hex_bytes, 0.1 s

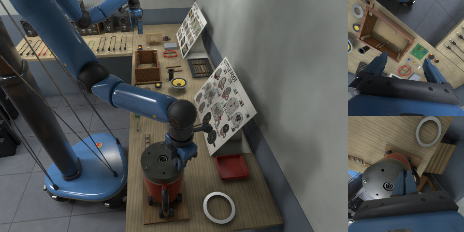R 20 607 392, 0 100 0, 60 0 -80, 8. L -230 570 1340, 0 100 0, -52 0 85, 94. Base. Camera 841, 0 70 71, 100 0 0

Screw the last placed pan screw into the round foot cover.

7FC7FE80281B7FAAECFFF800800800800800800000800800800
